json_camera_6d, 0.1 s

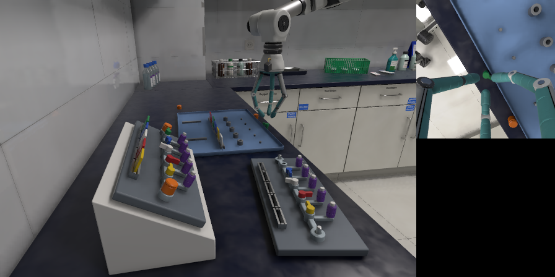R 212 -88 899, 2 93 38, -63 -28 73, 22, tips 0 -18 199, 15 9 199, -15 9 199. Base. Camera 326, -2 -92 -38
{"arm": {"position": [0.212, -0.088, 0.899], "rotation": [-0.778, 0.250, -0.576, -0.628, -0.283, 0.725], "gripper": 0.022, "thumb": [0.000, -0.018, 0.199], "index": [0.015, 0.009, 0.199], "middle": [-0.015, 0.009, 0.199]}, "base": [0.000, 0.000, 0.000]}

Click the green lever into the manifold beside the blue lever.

{"arm": {"position": [0.213, -0.059, 0.910], "rotation": [-0.792, 0.245, -0.559, -0.610, -0.288, 0.738], "gripper": 0.023, "thumb": [0.000, -0.018, 0.199], "index": [0.016, 0.009, 0.200], "middle": [-0.015, 0.009, 0.199]}, "base": [0.000, 0.000, 0.000]}
